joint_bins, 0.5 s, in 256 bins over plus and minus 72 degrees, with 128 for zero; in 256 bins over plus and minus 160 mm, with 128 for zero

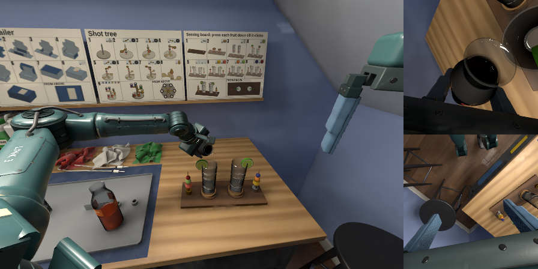R joints 120 29 -72 100 -55 115 -97, 338 -101 406, 0 0 -100, 0 100 0, 110. L joints 100 58 -104 105 67 -52 127, 577 253 163, 62 -13 -77, -72 29 -63, 58. Torso joints 435. Base. Head 26 29. Camera 112 40 510, 79 38 -48, 43 -90 0

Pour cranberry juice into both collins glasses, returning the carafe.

128 128 128 128 128 128 128 255 130 128 124 136 104 125 140 106 128 128 128 128 128 128
